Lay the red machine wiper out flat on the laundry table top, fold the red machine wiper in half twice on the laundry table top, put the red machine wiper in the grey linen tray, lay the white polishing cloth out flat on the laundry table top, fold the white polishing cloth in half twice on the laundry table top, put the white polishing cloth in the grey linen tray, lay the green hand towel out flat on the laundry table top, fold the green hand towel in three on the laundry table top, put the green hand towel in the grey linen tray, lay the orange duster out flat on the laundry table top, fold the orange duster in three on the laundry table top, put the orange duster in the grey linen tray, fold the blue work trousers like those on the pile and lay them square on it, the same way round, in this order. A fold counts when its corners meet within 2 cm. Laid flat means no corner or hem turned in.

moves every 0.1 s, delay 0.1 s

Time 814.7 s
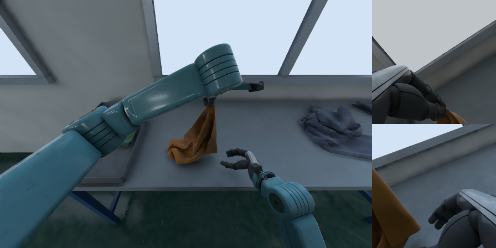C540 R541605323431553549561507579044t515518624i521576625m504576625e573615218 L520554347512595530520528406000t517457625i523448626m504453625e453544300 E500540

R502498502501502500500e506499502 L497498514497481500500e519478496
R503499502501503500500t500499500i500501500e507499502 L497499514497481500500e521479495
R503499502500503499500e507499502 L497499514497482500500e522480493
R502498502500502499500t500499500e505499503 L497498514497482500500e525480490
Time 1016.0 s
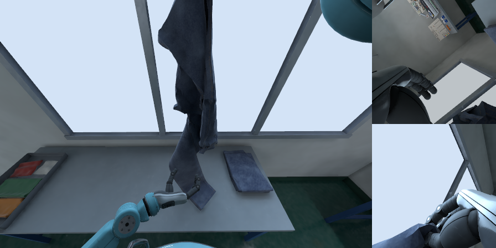C540 R508477359535561571550423540000t515540624i524553625m504552624e541488282 L499615310534509594406500534072t515497624i522410625m504410625e412610221 E500540

L509502524498512501500t500499500i500501500
L510502531497515502500m500501500
L511502531497515502500t500499500m500501500e499492553
L512502530498515502500
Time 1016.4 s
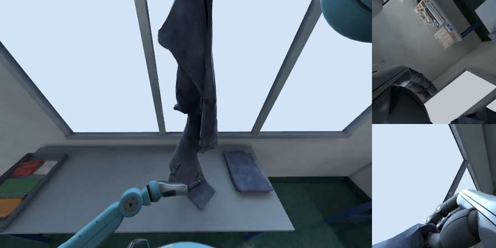C540 R508477359535560571550423540000t515540624i524553625m504552624e541488282 L503616318546512588412500547071t515496624i522411625m504410625e407609239 E500540

L513501529498515502500i500501500
L512501529497515502500t500499500m500501500
L510502528497514501500
R499499500 L505501519498509501500
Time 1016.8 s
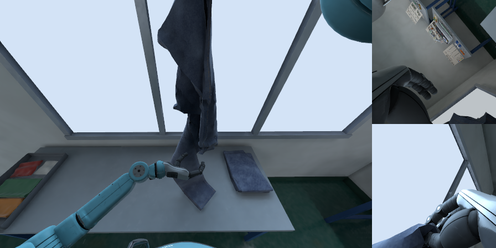C540 R508477359535560571550423540000t515540624i524553625m504552624e541488283 L509617332566516573426500567070t515496624i522412625m504411625e416606261 E500540

L502500507
hold
hold
hold
